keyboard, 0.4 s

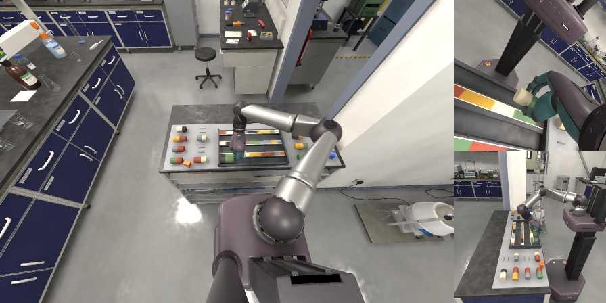R 67 703 405, -1 100 1, -7 1 -100, 29, tips 15 25 124, 24 69 125, 6 69 125, -10 43 56, -22 42 51. Base. Camera 798, 0 86 51, 100 0 0

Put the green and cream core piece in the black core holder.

> d3 f4 s3 q2 x15
